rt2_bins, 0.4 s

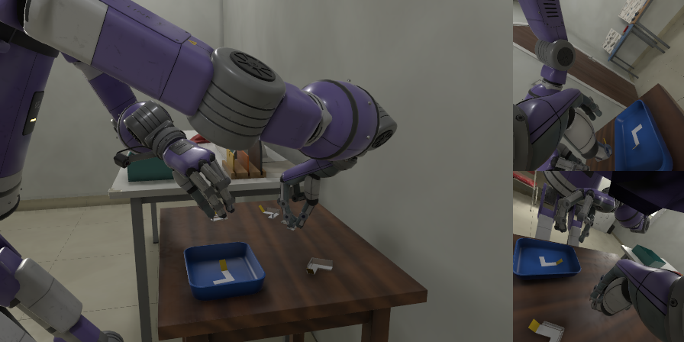R 482 -41 70, -7 4 -100, -73 68 8, 0, tips 15 41 124, 23 54 126, 7 55 125, -10 42 56. L 327 -71 113, 49 -20 -85, -25 90 -36, 57, tips 15 -13 124, 23 -85 126, 6 -85 125, -10 -40 66. Base. Camera 256 -712 331, 21 95 -23, 98 -22 0

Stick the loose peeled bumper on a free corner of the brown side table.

0 121 118 134 138 158 87 255 128 128 128 128 128 128 128 128 127 128 129 128 122 131 129 161 82 113 171 128 124 128 128 136 128 128 136 128 128 128 128 128 128 128
